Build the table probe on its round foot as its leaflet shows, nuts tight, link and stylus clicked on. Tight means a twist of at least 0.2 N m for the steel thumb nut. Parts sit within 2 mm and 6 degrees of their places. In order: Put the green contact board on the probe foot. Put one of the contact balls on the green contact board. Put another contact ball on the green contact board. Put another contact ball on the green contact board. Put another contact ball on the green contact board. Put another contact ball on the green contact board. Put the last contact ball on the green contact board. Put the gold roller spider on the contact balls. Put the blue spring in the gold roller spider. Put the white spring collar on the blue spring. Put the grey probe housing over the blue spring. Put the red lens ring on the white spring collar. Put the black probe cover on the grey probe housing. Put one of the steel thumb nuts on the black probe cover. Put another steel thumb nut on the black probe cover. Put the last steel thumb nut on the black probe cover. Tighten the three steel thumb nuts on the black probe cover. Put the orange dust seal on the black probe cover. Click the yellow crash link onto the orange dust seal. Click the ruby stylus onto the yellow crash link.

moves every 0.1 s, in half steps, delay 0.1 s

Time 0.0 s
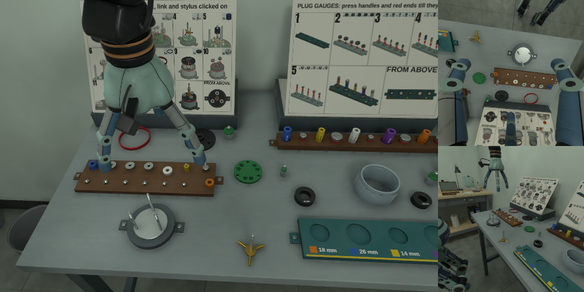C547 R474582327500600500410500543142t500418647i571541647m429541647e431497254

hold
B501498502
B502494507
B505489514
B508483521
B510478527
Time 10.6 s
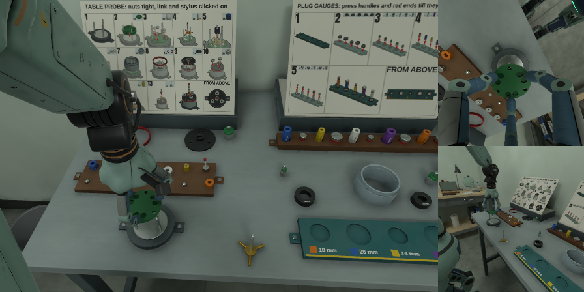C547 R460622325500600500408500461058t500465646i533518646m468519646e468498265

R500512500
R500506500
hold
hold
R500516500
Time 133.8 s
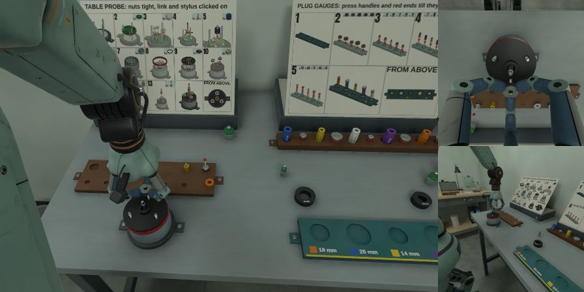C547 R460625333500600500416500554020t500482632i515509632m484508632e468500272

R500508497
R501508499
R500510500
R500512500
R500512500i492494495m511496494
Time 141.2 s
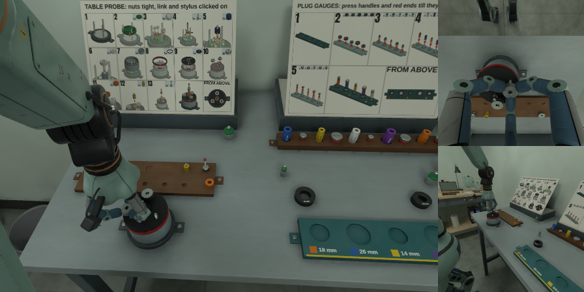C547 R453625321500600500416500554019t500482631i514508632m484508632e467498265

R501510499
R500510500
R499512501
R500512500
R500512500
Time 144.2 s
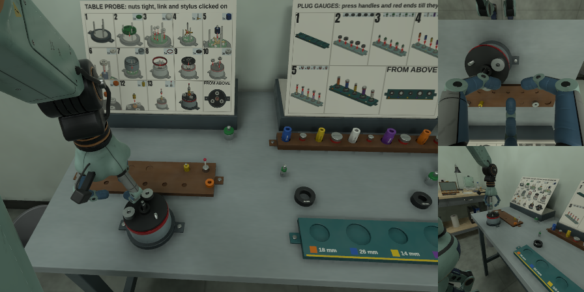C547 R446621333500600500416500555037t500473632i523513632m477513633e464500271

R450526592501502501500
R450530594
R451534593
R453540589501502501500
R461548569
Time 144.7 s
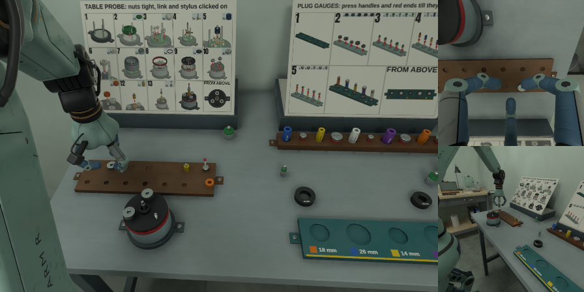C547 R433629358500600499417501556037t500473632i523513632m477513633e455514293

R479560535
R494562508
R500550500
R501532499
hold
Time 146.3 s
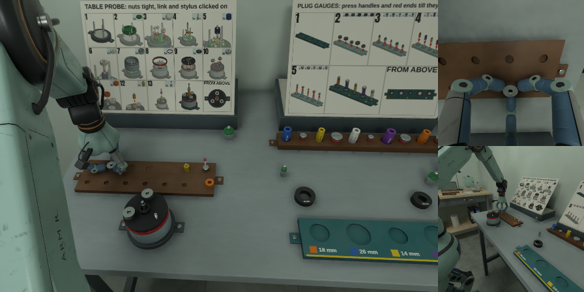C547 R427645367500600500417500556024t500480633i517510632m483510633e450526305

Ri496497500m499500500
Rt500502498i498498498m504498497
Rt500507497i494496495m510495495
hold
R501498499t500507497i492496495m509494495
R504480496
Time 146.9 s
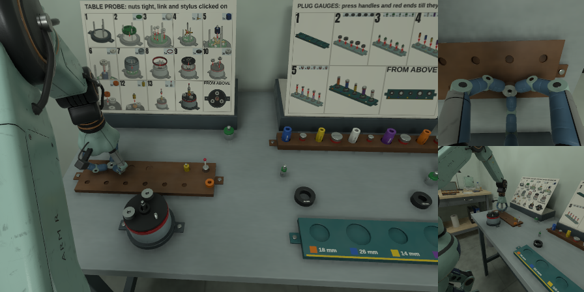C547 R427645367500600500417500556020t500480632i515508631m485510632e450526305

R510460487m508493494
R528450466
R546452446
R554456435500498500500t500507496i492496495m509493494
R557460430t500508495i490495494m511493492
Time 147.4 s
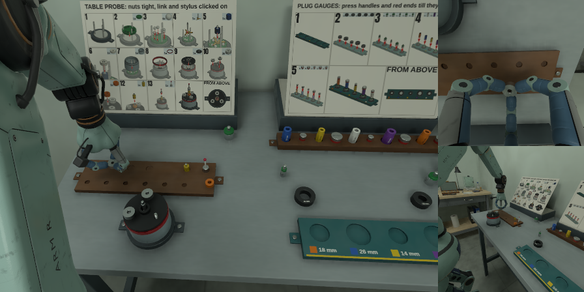C547 R433635360499600500417499556020t500481632i514508631m485509632e455517297

R557462427499498499500t500509495i489495493m512492492
R557464427t500509494m513491490
R558464428i489495492
R561462431
R561460434499498499500
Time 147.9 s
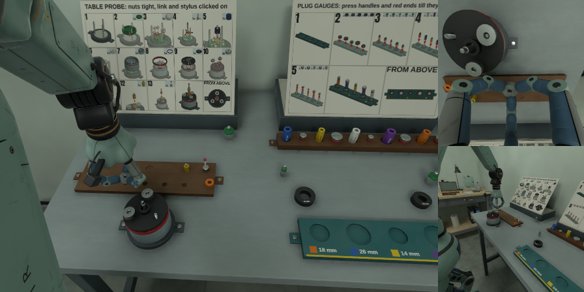C547 R448625340499600501417499555019t500481632i514508632m485510632e464503278

R557464435
R555482437
R551504444
R531526466
R513538487t500507496i490496494m511492492
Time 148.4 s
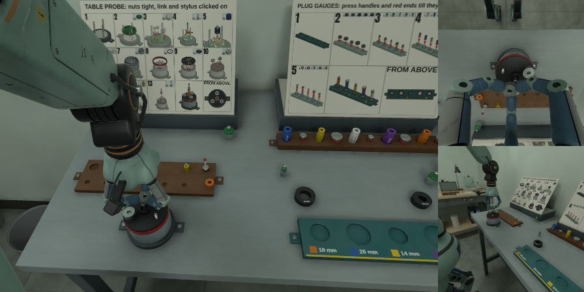C547 R464619323499600501416499555019t500481632i514508632m485510632e469496260

R501528499t500506496i492497495m509493493
Rt500506497m509493494
hold
hold
R501500501i492497496
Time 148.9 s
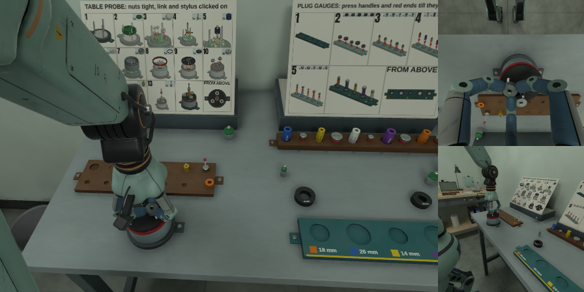C547 R465624321500600500416500555020t500481632i514508632m485509632e469497263

R504502499497500494500
R506504494497500489500
R504506496499498490500
R501508499500500494500
R500510500500500497500
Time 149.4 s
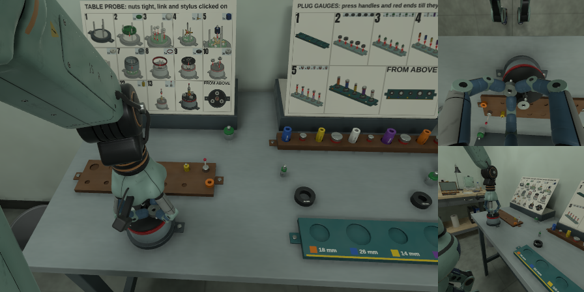C547 R466625321505600499416505554019t500481632i514508632m485509632e469497264

R500510500
R500510500
R501510499
R501510499
R501508499t500506496i492497495m510493493
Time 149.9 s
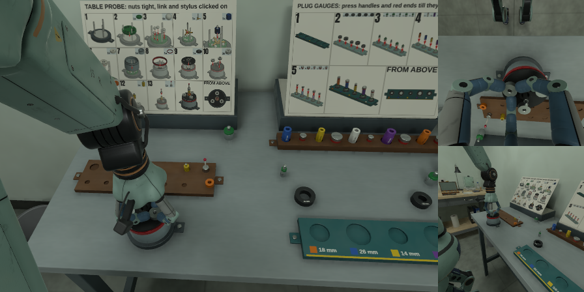C547 R466628321507600499416506554020t500481632i514508632m485509633e468498266

Rt500506496i490495493m511491491
Rt500507496i489494492m513490490
R501504499t500508496m513490489
hold
R500500500
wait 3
Rt500506497i490495493m512492491
Rt500503499i496498498m505496497
Rt500499500i501500500m499500500
Rt500497500i502501500m498501500
Rt500495500i504502500m496502500
Rt500496500
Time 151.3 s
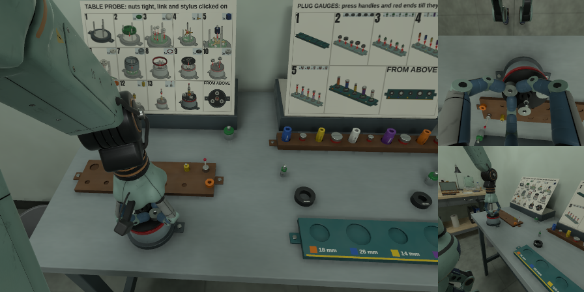C547 R466628321507600499416506554022t500481631i515510632m484511633e468498267

Rt500499500
Rt500500501i503501500m498500500
R500498500t500498501i504502500m497501499
R500486500t500489504i514508507m487507506
R500468500t500483511i523513514m478512513
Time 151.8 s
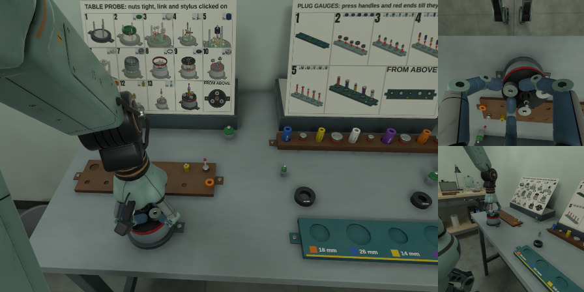C547 R466628321507600499416506554032t500476632i520512632m479513633e468498267

R493454504500500503500t500470514i522513512m478512512
R486448511500500506500i519510507m481510507
R479460518501500507500
R476478518501500507500m495503501
R480512514500500506500
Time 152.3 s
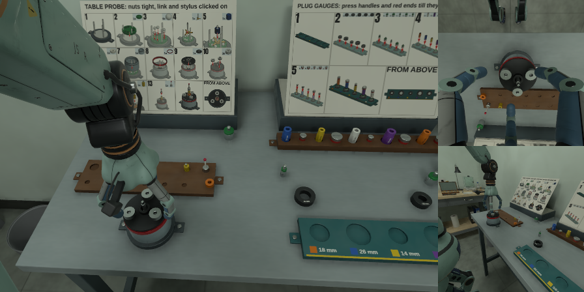C547 R463617323503600500416502554094t500445647i547527646m453527646e469496260

R486542511500500506500
R491548508
R497540503
R499522499
hold
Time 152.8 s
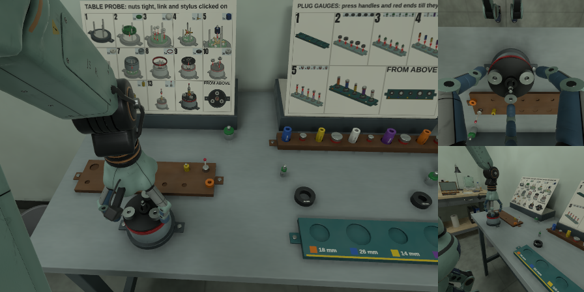C547 R460626325500600499416500554095t500444647i548528646m452528646e468499268

R501500499
hold
Rt500504500i496498500m503498500
Rt500507500i492496500m507496500
Rt500503500i497499500m502499500
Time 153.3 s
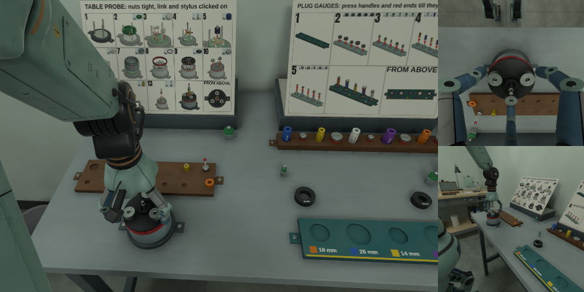C547 R460626325500600500416500554092t500446647i547527646m453527646e468499268

Rt500508499i489494499m510494499
Rt500501500i500500501m501500500
hold
Rt500499500m499501500
R493500493
R487502484
R509502477t500501500i500500499
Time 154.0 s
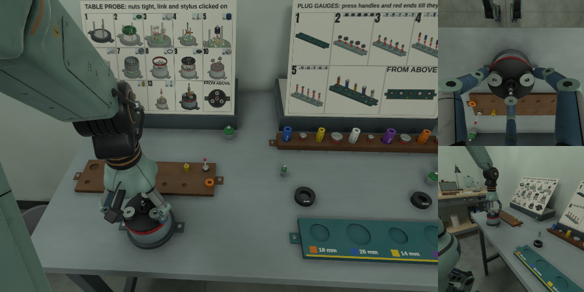C547 R460626325500600500416500554086t500449646i544525647m456526646e468499268

R535502473m503498500
R531500489m506494501
R506500517m510490501
R493500547m510493500
R490500561m507496500
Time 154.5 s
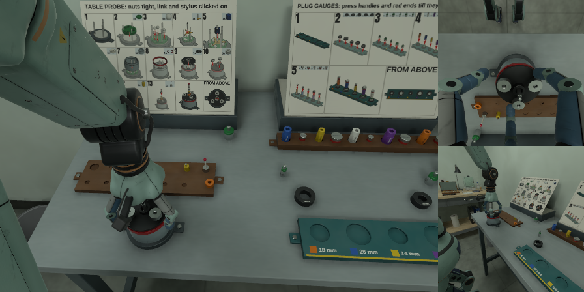C547 R463626323499600500416500554086t500450646i544525646m454525647e469498266

R486500537i494501501m501500500
R479500498i486498501m498503500
R465498470i489498500m497503500
R452498460t500501500i493500500
R472500469t500509500i499501500
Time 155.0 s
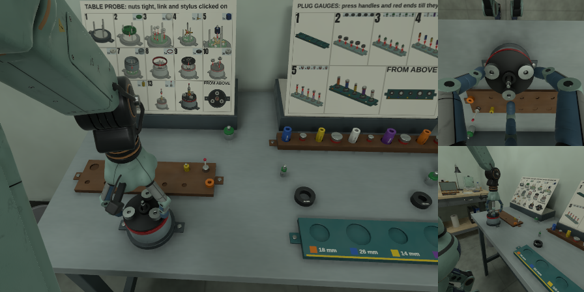C547 R458626327500600500416500554088t500442646i543524647m458524647e467499270

R511500486t500512500i502500500
R548502486t500507500i503500500
R562500478t500503500
R542500492t500499500m500494500
R510500516t500497500m506486501
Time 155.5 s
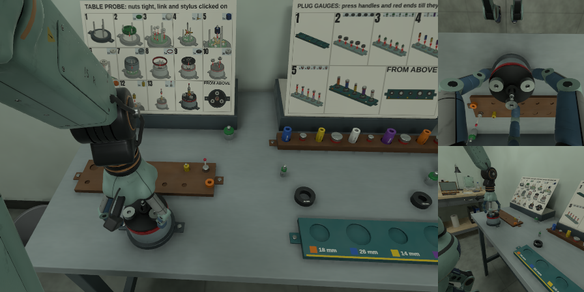C547 R462626322499600500415499553090t500453646i543525646m452539646e469498265

R491502545m508489500
R490502561m504492500
R487500541m501497500
R479500504i484505501m499502500
R465500473i484498500
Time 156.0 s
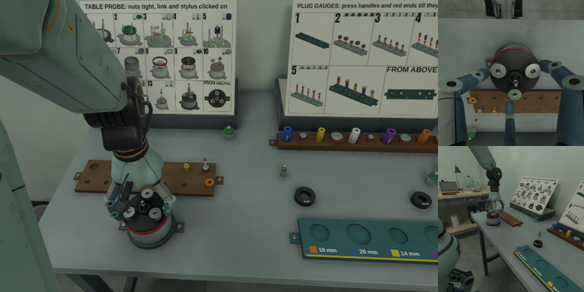C547 R461627330500600499416500554090t500450646i555527646m458521646e468500272

R452500463i492499500m499503500
R472500466t500507500i499499500
R511498483t500511500i502500500
R547500485t500508500i503500500
R560500478t500503500m499499500
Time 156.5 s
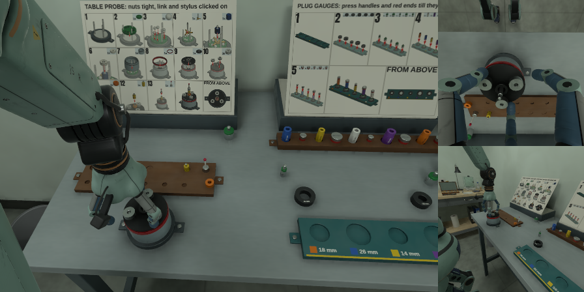C547 R456626323500600500416500554084t500449646i541525646m457526647e467498267

R540500492t500499500
R508500517m506484501
R491500548m508490500
R491500565t500499500m503497500
R487500541t500499500m500501500
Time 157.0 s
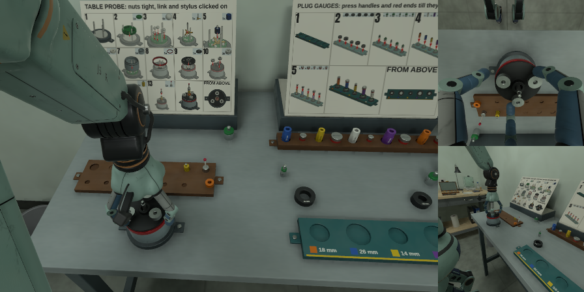C547 R463626325500600499416500554087t500450646i550521646m456524647e469499268

R477500500i482503501
R463500469i485497500m499502500
R451498462i495498500
R458500471t500508500i500499500
Rt500511500i503500500
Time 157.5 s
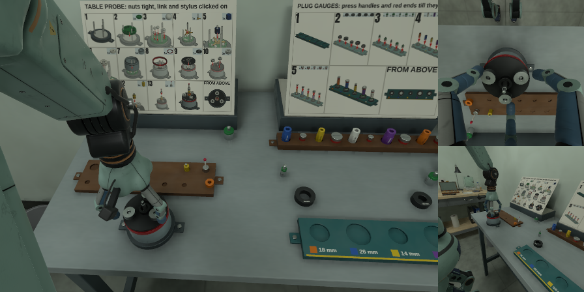C547 R456626325500600500416500554089t500441646i541525646m457525647e467499269

R496500501t500508500
Rt500505500
hold
R514500497t500501500
R534500495
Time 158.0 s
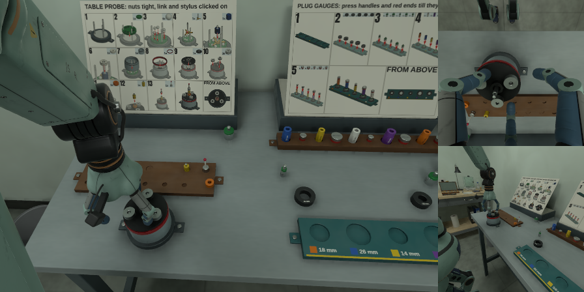C547 R453626324500600500416500554082t500453646i543525646m457525647e466499268

R552500488t500497500
R561500482t500495500
R541502496m501493500
R510500518m507488500
R490498547t500499500m506491500
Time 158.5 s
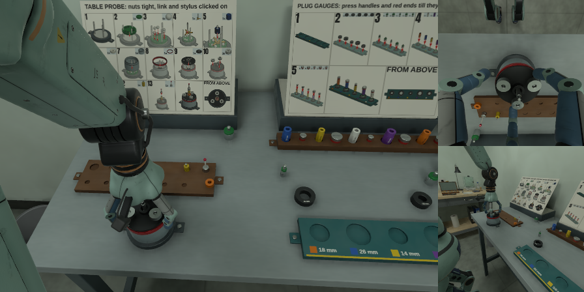C547 R464626322499600500416499554088t500451646i543525646m452530646e469498265

R488498562m501496500
R484500538i491505501m499499501
R477500497i482501501m499502500
R463500466
R452500457i498499500m500501500
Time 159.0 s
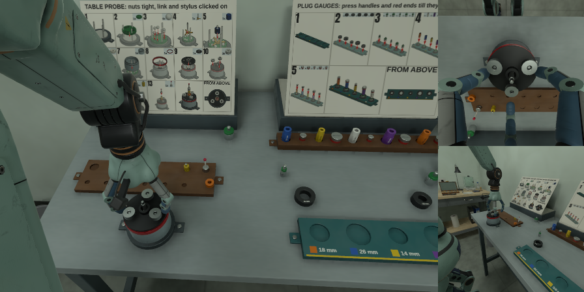C547 R460626330500600499416500554085t500450646i545526647m457524647e468500271

R472502466
R513500485t500512500
R548502486t500506500i502500500
R559502481t500501500i501500500
R537500495m501493500
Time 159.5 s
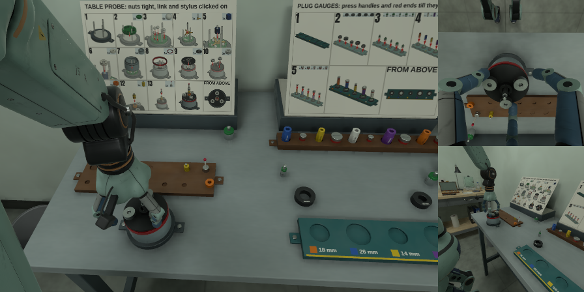C547 R459626322500600500416500554086t500451646i543525647m457534646e468498266

R507500518t500498500m507487500
R490500547m508489500
R488498562m505492500
R486498540i493502500m501498500
R479502498i485499500m499502500
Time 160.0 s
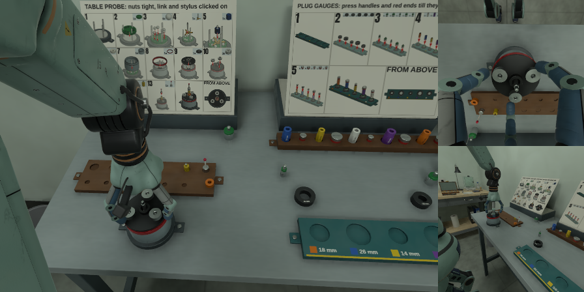C547 R462626329500600499416500554091t500450646i557524646m458522646e468500271

R463502466i489499500m498504500
R451500459i495501500
R470500467t500509500i499501500
R510500484t500512500i502500500
R547502488t500506500i503500500
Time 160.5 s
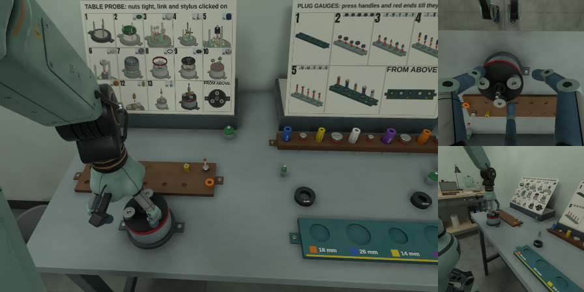C547 R454626323500600500416500554085t500447646i541525646m457525646e467499268

R561500479t500501500
R540500492
R508500517t500498500m506485501
R491500548m509489500
R490500564
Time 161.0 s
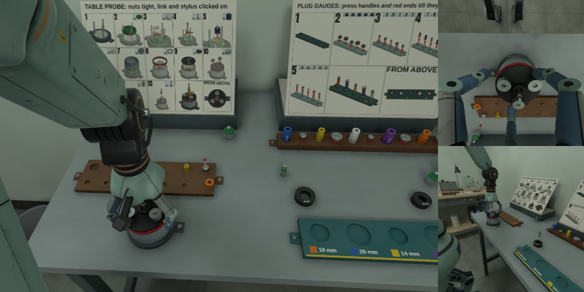C547 R463627323499600500416500554087t500451646i544525646m453527646e469498267

R486502540i494501500m501500500
R477502500i486498501
R463500469i491499500m499503500
R449498460i497501500m499502500
R470498467t500510500i500501500
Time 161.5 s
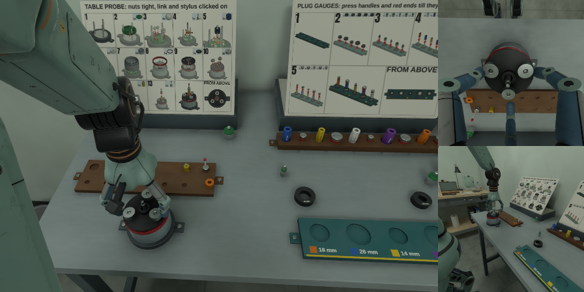C547 R458627328500600500415500553090t500441646i544524646m457524646e467500270

R511498486t500514500
R547500488t500510500
R561500479
R542500492t500502500m500495500
R510500516t500497500m507488500
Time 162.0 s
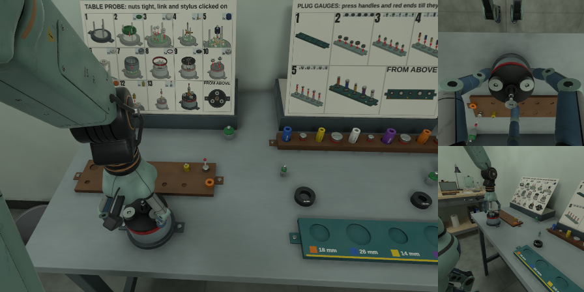C547 R462626322499600500416499554089t500454646i543525646m452538646e468498265

R493502544t500496500m507490500
R493502564m504492500
R488500542m501497501
R479500501i482502501m499502500
R463498469i486498500
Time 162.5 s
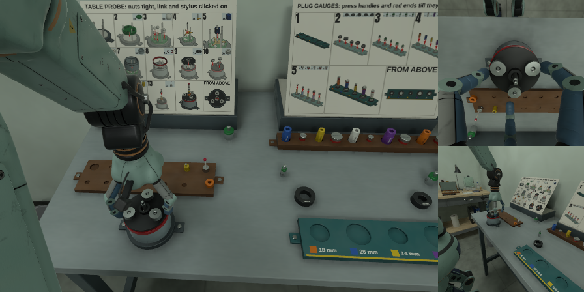C547 R461627330500600499416500554088t500450646i552528646m458522646e468500272

R449498460i496499500
R456500470i501499500m499501500
R477500491t500512500
R496500501t500508500
Rt500504500
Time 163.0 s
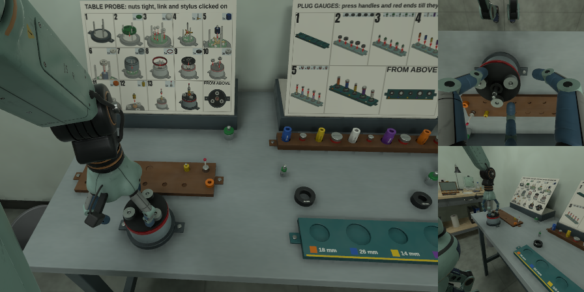C547 R453626324500600500416500554085t500449646i542525646m456525646e466499268

Rt500500501
hold
R506500500t500498500
R524500496t500498500
R544500490t500497500
